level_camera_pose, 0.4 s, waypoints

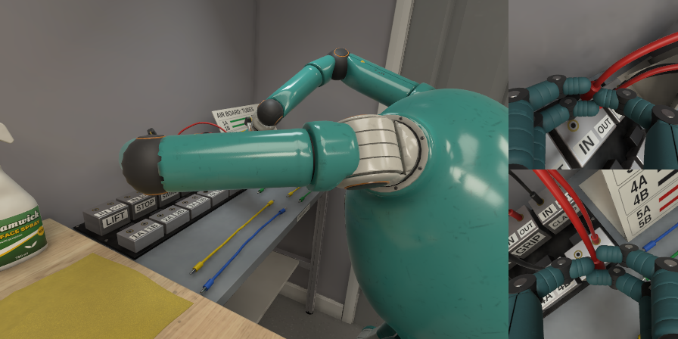R -45 286 912, -39 76 52, 88 15 45, 0, tips 0 -8 130, 12 10 133, -12 0 128. L -265 284 915, -5 38 92, 88 -43 22, 0, tips 0 9 129, 12 -10 130, -12 -1 126. Base. Camera 1262, 1 33 94, 100 -3 0
R489571478461576552588515545000t500500500i500500500m500500500 L434571479495538592588457522000t500500500i500500500m500500500 B500500500

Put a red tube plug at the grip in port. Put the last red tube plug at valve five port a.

Rt500512491i500484491m500498499 L435573478495541591589460523000t500492495i500515490m500499501
